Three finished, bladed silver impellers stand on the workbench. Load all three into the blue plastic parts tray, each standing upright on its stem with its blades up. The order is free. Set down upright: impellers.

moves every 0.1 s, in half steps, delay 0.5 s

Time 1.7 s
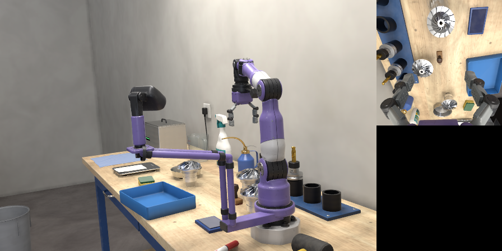C508 R543556620500600500408500461082

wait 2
R502504503500506500500
R504510510503514501500
R508518516504522500500
R511524522507530500500
R514530527508538502500
R516534530509548504500
R519540531509554506500
R520544532511560510500
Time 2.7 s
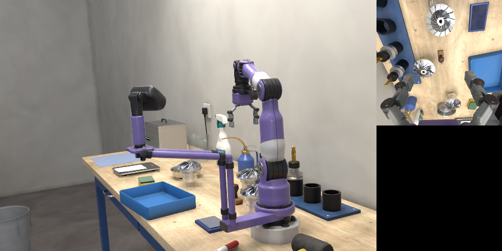C508 R544559623500600502404501473082

R520548532513566513500
R522552531512572516500
R522554529510576520500
R518554526510580524500
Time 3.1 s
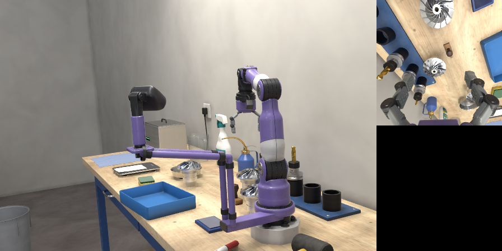C508 R547566629499600508400499505082

R516552523511582529500
R515552517509584534500
R513550513507584538500
R509544511504584542500
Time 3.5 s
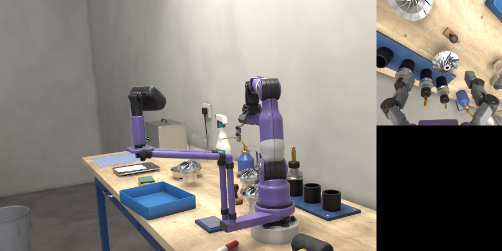C508 R552578636494598518418485555082

R508540509504582545500
R508534505502578546500
R507528503502574546500
R505524501501570544500
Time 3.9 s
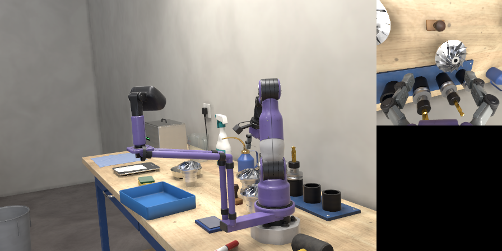C508 R555589640485594531473466590082

R504520500498564543500
R504514500499556540500
R504510500499548536500
R503508498500540531500
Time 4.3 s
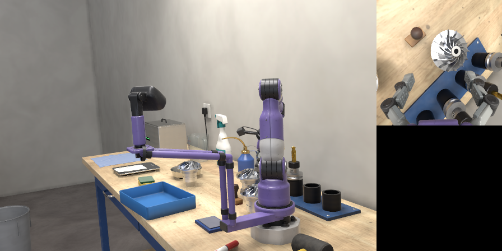C508 R557597641476586545541467585082

R502506499498532524500
R502504499499522517500
R502502499500512512500
hold
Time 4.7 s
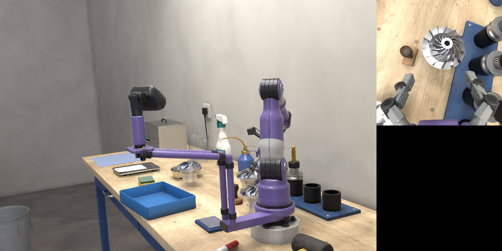C508 R558601641472577557583490554082

hold
R499522498
R498546497
R496556505503500501500
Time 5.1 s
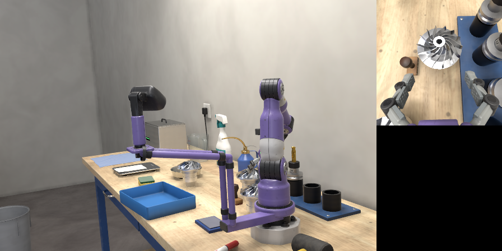C508 R558602641472574561591501541082

R493554516507500503500
R488548526519500507500
R484538535529500513500
R483528541533500515500
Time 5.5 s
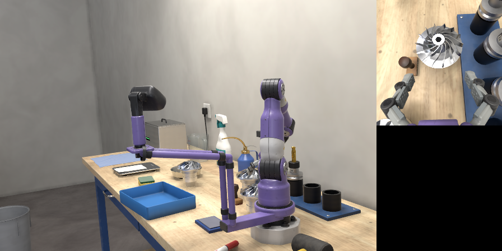C508 R558607641472574561591501541082

R481518542534500514500
R485512537532502513500
R488508531527502514500
R491506527522500510500
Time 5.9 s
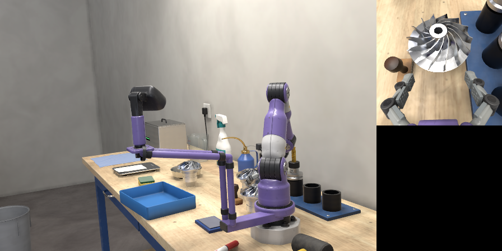C508 R555618648466561572591501542082

R492502521519500507500
R496500512510500505500
R499500503504500502500
hold
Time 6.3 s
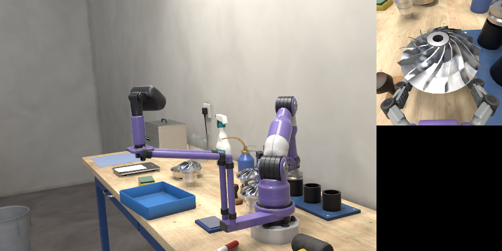C508 R552621655463543582591501541082

R500500500500500500460
R500500500500500500460
R500498500500500500460
hold
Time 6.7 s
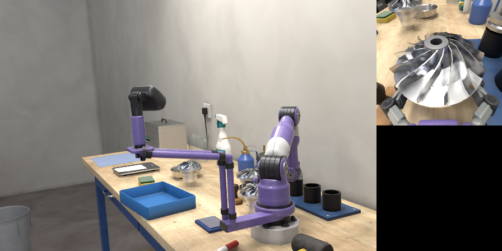C508 R551622658461534586591500541082

hold
R500500500500500500460
R500502500500500500460
R500502500500500500490
R500500500500500500490
R499488503500500500490
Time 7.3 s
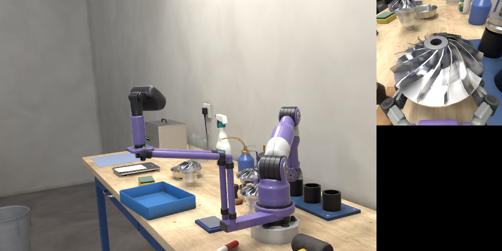C508 R551621657461534586591501541074

R499472503
R500452500
R499438498
R500438500
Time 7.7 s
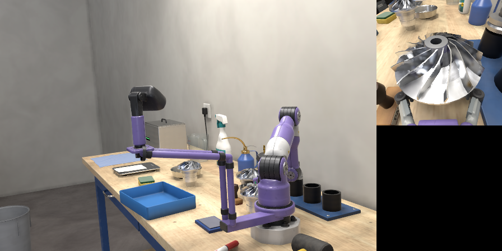C508 R551621657461534586591500541062

R500450500
R500470500
hold
hold
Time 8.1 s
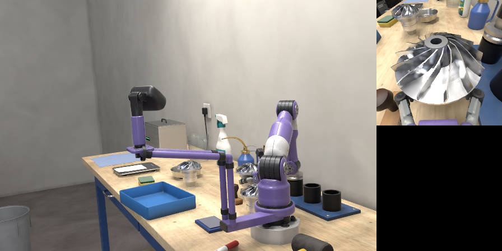C508 R550613657461535585591500541062

hold
R475496513500490500500
R448494527500480500500
R431496533500474500500
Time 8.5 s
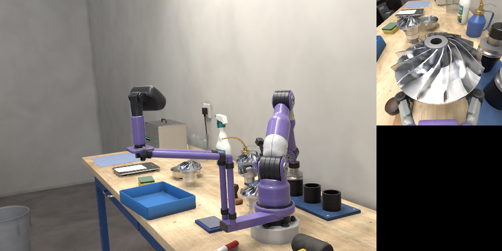C508 R550606657461534586591500541062

R419496536500468500500
R403494536503466501500
R392492533503466501500
R386488528501466502500
R384488524501468502500
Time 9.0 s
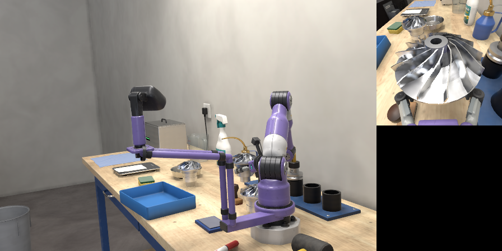C508 R543606662453535581587500550062

R382490518501470502500
R384492510501472502500
R382492499504474502500
R383492492504476502500
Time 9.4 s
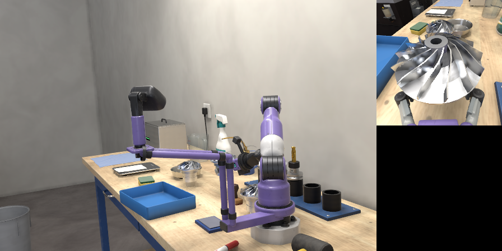C508 R517605671432535564569501573062

R382492488501476502500
R384490487501478502500
R389492479501480502500
R394496473501482502500
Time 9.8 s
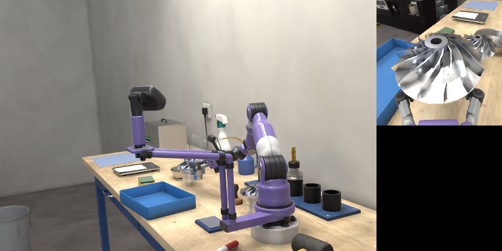C508 R491604673419535548551501586062

R405498471504484502500
R417500471504488502500
R429502473501490502500
R441504473499492503500
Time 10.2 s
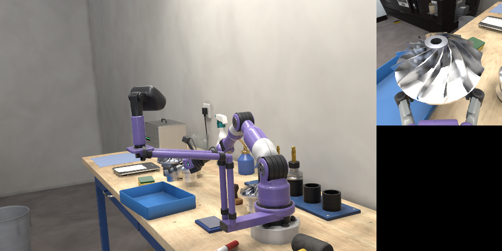C508 R468603671413535535537501593062

R454510479502494503500
R467514485501496502500
R483508492
R495500499501500502500
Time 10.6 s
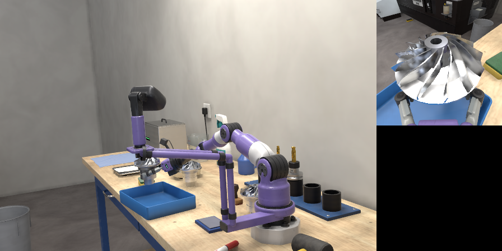C508 R447604665410535525527500596062

hold
hold
hold
hold
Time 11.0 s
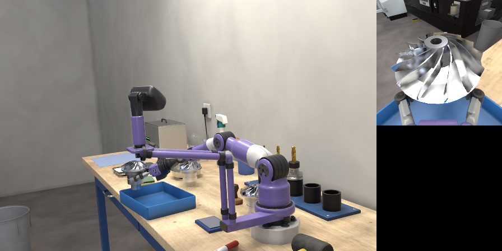C508 R438608660409535521522501597062

R501516502
R500536504
R500540504
R503534501
R502528499
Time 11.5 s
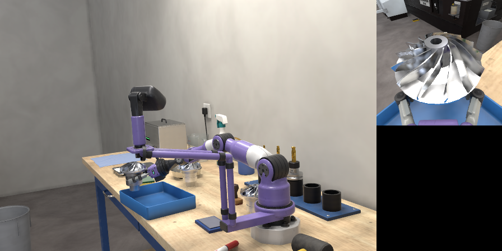C508 R438608661408534521523500597062

R500522500
R500516500
R500514500500500500519
R500508500
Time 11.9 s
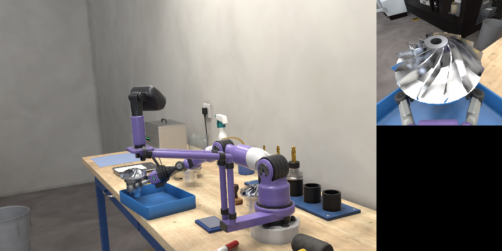C508 R438617661408534521523500597062

hold
hold
hold
hold
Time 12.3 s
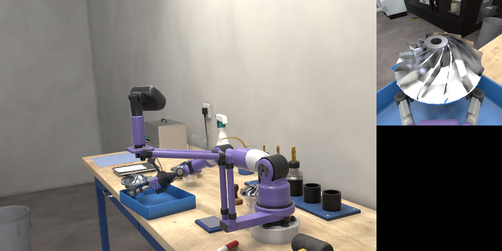C508 R438620661408534521523500597062

hold
hold
R509496499
R518492498
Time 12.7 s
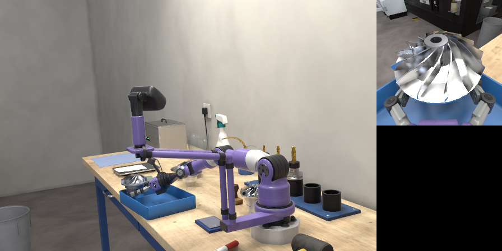C508 R438621661408534521523500597081

R527488495
R537484491502498499500
R550472490508498498500
R558462488519494493500
R547466497544486480500
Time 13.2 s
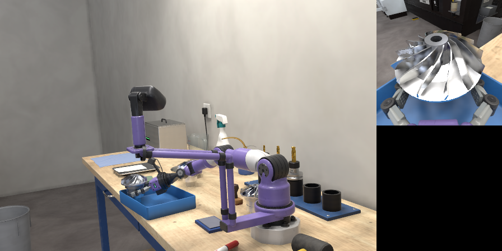C508 R439620661408534521523500597081

R531476509568478470500
R523484514577472465500
R518488515578470462500
R515488517576470463500
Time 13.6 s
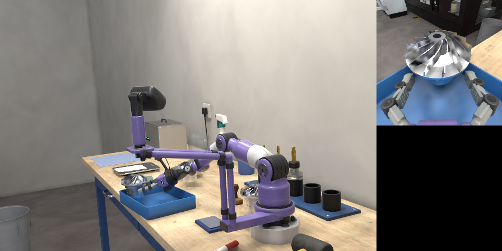C508 R449615659409534522522495598081

R513488518575470461500
R517488520577468460500
R518486522574468460500
R519486524573468458500
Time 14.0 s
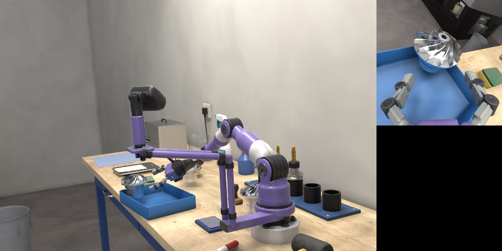C508 R457610661414544527494439579081

R519484524572468456500
R519482524571470454500
R518478526571470454500
R519476528570470453500
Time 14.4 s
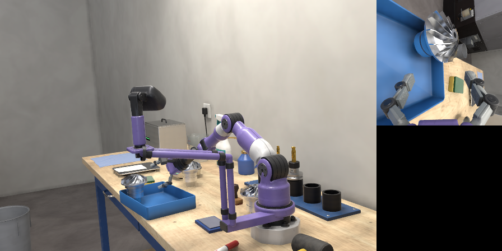C508 R460607665422551535457415529081

R519476531568472449500
R519474531566472448500
R520472530564472447500
R523472530563474445500
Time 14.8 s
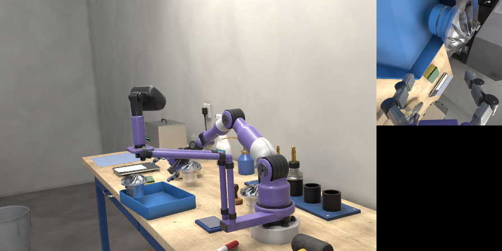C508 R464603671431555546430435472081

R525472529563476443500
R524472528560476440500
R523472526557476437500
R524476523556476435500
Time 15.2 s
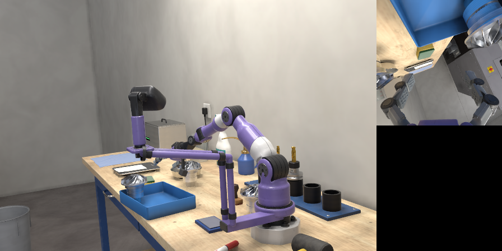C508 R468598677439554558424482437081

R524482520553478433500
R526488519551480429500
R527494517548480429500
R527502517544480426500
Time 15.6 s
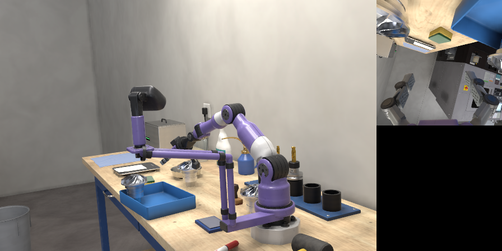C508 R474592683450549572444545430081

R527508517542482423500
R527516514538484420500
R528522511535484420500
R524526509533484419500
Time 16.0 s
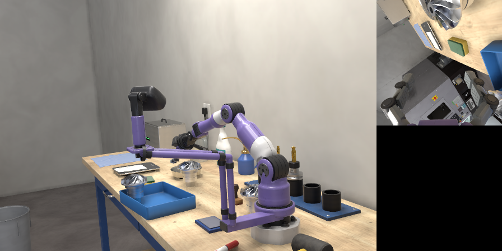C508 R479588688461541582492587452081

R523528507528486420500
R522528505525488426500
R521526504522490433500
R520524502517490440500
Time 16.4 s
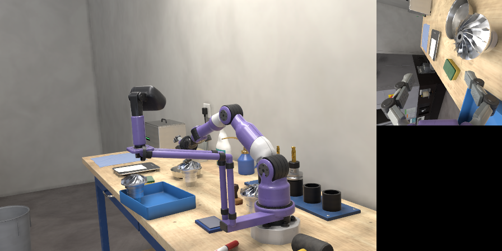C508 R486591691472535589550585483081

R517520501514492449500
R513516502512494458500
R509514499508496467500
R506508499505498481500
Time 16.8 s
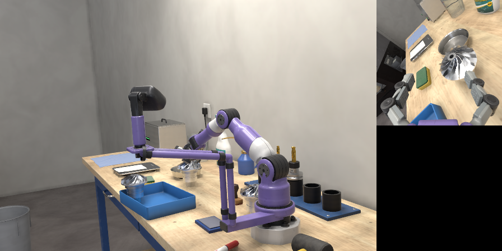C508 R491597692482529594593537506081

R502502499
hold
hold
R500522500
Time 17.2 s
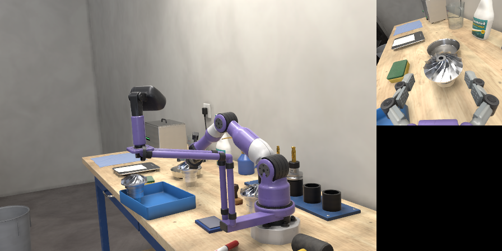C508 R494601693487526596599503513081

R500546500
R500554507
R497552518
R495546531
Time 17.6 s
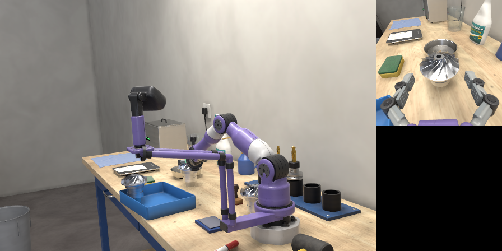C508 R495601692487525596599500513081

R496538540
R494528544
R491518543
R493512539
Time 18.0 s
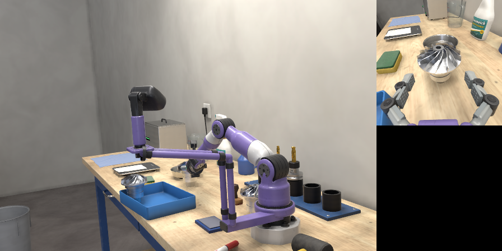C508 R495611694487525596599500513081

R495508534
R496506528
R498506520
R500504512
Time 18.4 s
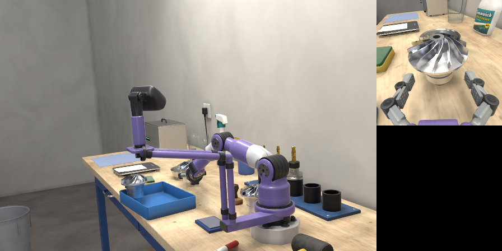C508 R493618703487525596599500513081

hold
hold
R500498500500500500460
R500498500500500500460
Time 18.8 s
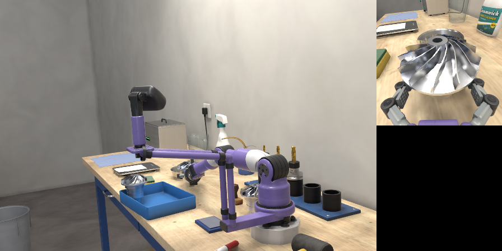C508 R492621710487525596599500513081

R500500500500500500460
hold
hold
R500500500500500500460
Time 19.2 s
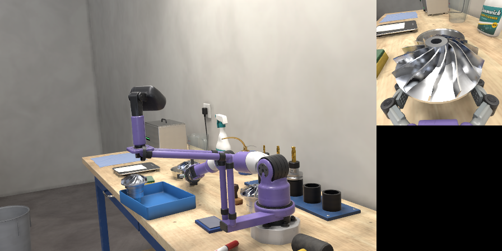C508 R492621711487525596599500513081

R500500500500498500490
R500500500500498500490
R500498500500500500490
R498488501
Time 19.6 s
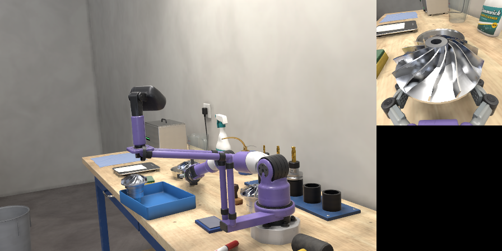C508 R492621711487525596599500513068

R498472501
R498448501
R499436498
R500436500
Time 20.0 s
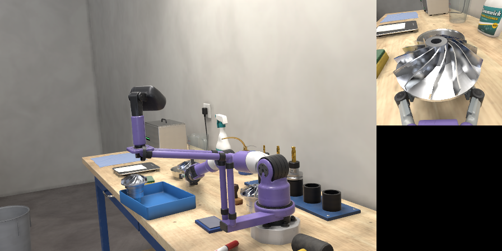C508 R492621710487525596599500514062

R499446503
R499468503
R500488500
hold
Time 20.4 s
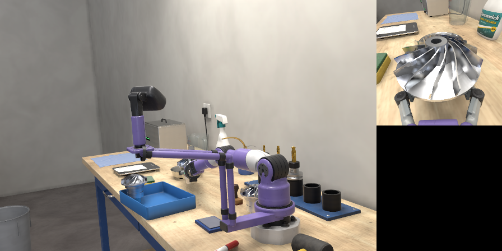C508 R492614710487526596599500513062

hold
R487496482500506500500
R473494463500512500500
R460492447500514500500
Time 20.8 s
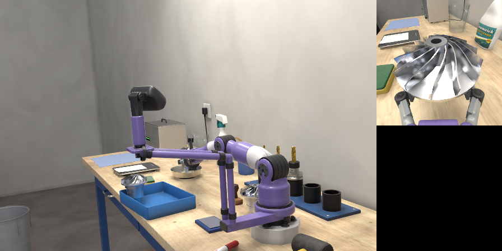C508 R492605711487526596599500513062

R452490433500516500500
R447490417500518500500
R445490407502518499500
R452492405502518499500
